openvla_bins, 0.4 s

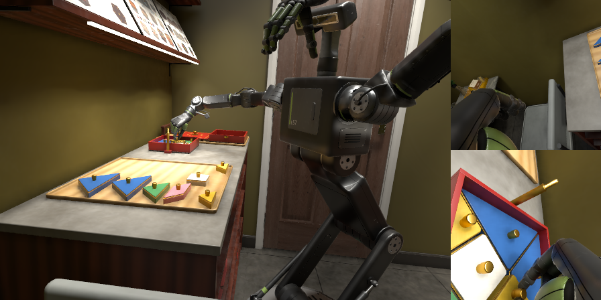R -266 -67 1557, -33 86 39, -62 12 -78, 3, tips 15 33 124, 16 56 126, 7 45 63, -10 42 56, -22 41 51. L 138 -210 603, -4 98 22, 93 -4 38, 96, tips 15 12 123, 21 -106 124, 4 -106 125, -13 -107 122, -28 -104 102. Base. Camera 1196, 4 -98 -22

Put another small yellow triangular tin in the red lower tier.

128 131 129 128 128 128 0 128 128 128 128 128 128 128 128 128 128 128 128 128 128 128 128 128 128 128 128 128 255 128 128 128 128 128 128 128 128 128 128 128 128 128 128 128 128 128 128
